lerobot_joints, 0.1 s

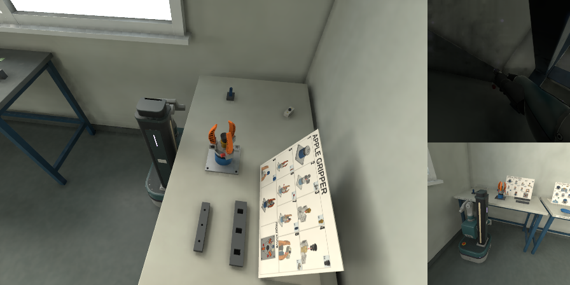R joints -32 40 8 78 -73 -34 139, 333 -612 8, 47 -43 -77, 49 -60 63, 0, tips 64 96 80, 23 81 105, 5 84 112, -13 78 106, -32 69 91. Torso joints 15. Base. Camera -793 -380 1653, 60 9 -79, 14 -99 -1
{"j1.pos": -32.1, "j2.pos": 40.4, "j3.pos": 7.9, "j4.pos": 77.9, "j5.pos": -73.3, "j6.pos": -34.3, "j7.pos": 138.9, "grip.pos": 0, "thumb_x.pos": 64.1, "thumb_y.pos": 95.9, "thumb_z.pos": 79.8, "index_x.pos": 22.8, "index_y.pos": 80.5, "index_z.pos": 104.7, "middle_x.pos": 5.0, "middle_y.pos": 84.3, "middle_z.pos": 111.5, "ring_x.pos": -13.2, "ring_y.pos": 78.2, "ring_z.pos": 106.2, "little_x.pos": -31.7, "little_y.pos": 68.6, "little_z.pos": 90.8, "t1.pos": 15.3, "forward.pos": 0.0, "left.pos": 0.0, "turn_left.pos": 0.0}

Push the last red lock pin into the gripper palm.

{"j1.pos": -25.7, "j2.pos": 41.7, "j3.pos": 5.0, "j4.pos": 70.3, "j5.pos": -77.9, "j6.pos": -32.4, "j7.pos": 143.9, "grip.pos": 0, "thumb_x.pos": 64.2, "thumb_y.pos": 95.8, "thumb_z.pos": 79.8, "index_x.pos": 22.6, "index_y.pos": 80.1, "index_z.pos": 104.4, "middle_x.pos": 5.0, "middle_y.pos": 84.2, "middle_z.pos": 111.5, "ring_x.pos": -13.2, "ring_y.pos": 78.0, "ring_z.pos": 106.1, "little_x.pos": -31.6, "little_y.pos": 69.2, "little_z.pos": 91.3, "t1.pos": 15.3, "forward.pos": 0.0, "left.pos": 0.0, "turn_left.pos": 0.0}
